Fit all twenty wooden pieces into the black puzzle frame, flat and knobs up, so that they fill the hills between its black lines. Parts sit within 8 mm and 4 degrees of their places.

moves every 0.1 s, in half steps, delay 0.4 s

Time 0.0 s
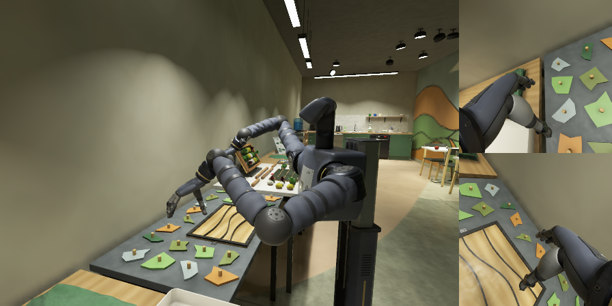C507 R494568569500600500400500494096t515488623i521606624m504606625r487607622l472604602e577505625 L465581460500600500600500506096t515512623i521394624m504394625r487393622l472396602e531566400

hold
Lm500502500
Li498500500m500519499r500511501l500502501
Li496500500m500544485r500542494l502524507
Li495500500m501556462r502564467l506554496
Lm502543456r503553448l507562468
Li498500500m502519467r502525453l504540454
Lr501504475l502513464
Lm501501493
Lm500500496r500500498
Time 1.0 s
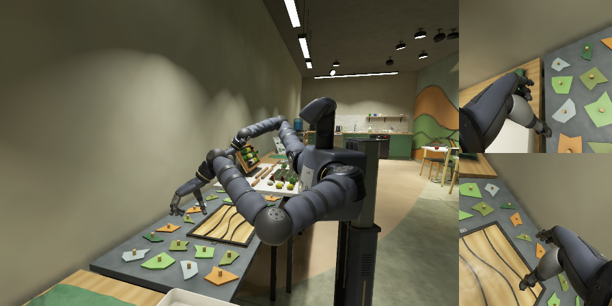C507 R494568569500600500400500494096t515488623i521606624m504606625r487607622l472604602e577505625 L465581460500600500600500506077t515512623i517395624m505446601r488448605l476435606e531566400

Rm500498500 Lr500500498l501500498
Ri498500500m500481499r500489501l500498501
Ri496500500m500456485r500458494l502476507 Ll500500498
Ri495500500m502444462r502436467l506446496 Ll500500498
Rm502457456r503447447l507438468
